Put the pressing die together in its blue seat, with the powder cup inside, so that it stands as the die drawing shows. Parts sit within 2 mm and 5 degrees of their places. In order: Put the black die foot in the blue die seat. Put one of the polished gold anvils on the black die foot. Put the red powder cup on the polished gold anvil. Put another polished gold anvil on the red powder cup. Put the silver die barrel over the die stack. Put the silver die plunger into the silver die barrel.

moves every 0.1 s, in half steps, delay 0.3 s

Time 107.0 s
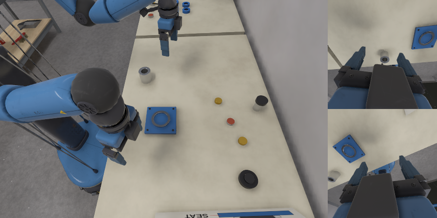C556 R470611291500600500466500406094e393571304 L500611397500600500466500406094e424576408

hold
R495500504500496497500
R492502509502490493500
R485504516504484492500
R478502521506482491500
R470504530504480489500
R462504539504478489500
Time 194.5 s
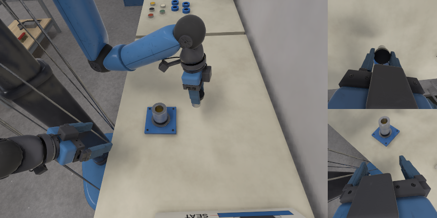C556 R444618302548571551573500432094e337584286 L518617335517598494466500406044e437592364

L430498507
L437498510
L443496508
L450500507
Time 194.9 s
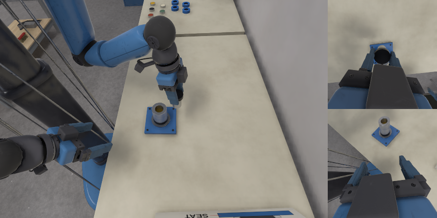C556 R444618302548571552573500432094e337584286 L503616335517598494466500406044e426590370

L459508506
L477514502
L493518500
L500516500
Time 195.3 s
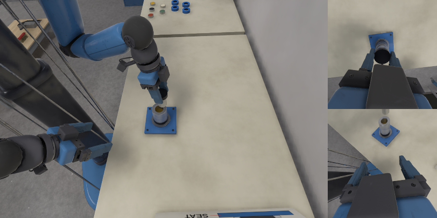C556 R444618302548571551573500432094e337584286 L489617337517598494466500406044e413585380

L500510500
L500504500
hold
hold
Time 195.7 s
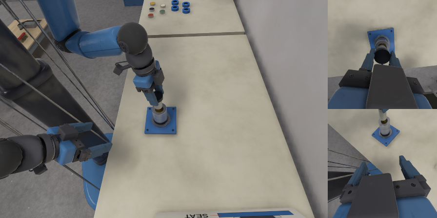C556 R444618302548571551573500432094e337584286 L487621337517598494466500406044e412584381

hold
hold
hold
hold
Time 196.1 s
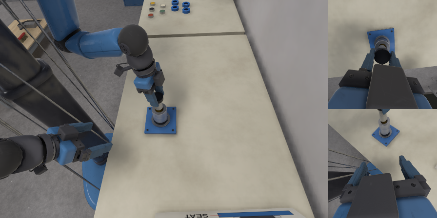C556 R444618302548571551573500432094e337584286 L487621337517598494466500406044e411584381

L499500498
L499502498
L499502498
L500502497
L502504499
L503502500
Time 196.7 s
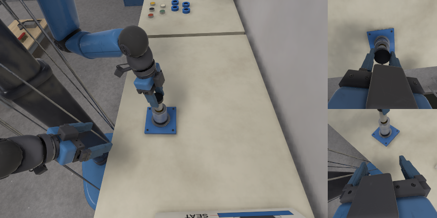C556 R444618302548571551573500432094e337584286 L487622337517598494466500406044e411584381

L502500499
hold
hold
L498496501
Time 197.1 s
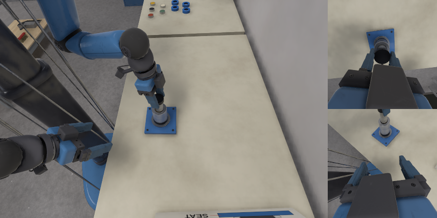C556 R444618302548571551573500432094e337584286 L488623337517598494466500406044e412584381

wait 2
L500498500
L500500500
L498502501
L497504500
L497504500
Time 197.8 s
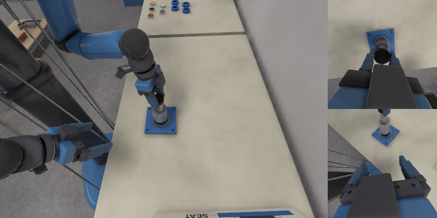C556 R444618302548571551573500432094e337584286 L488624337517598494466500406044e412584381

L500506500
L500506500
L500506500
L500506500
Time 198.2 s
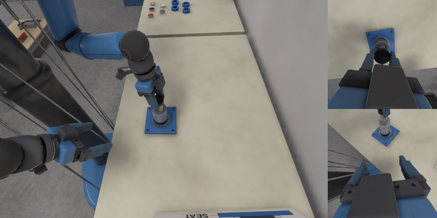C556 R444618302548571551573500432094e337584286 L487625337517598494466500406044e411584381

L500506500
L502504499
L502502499
hold
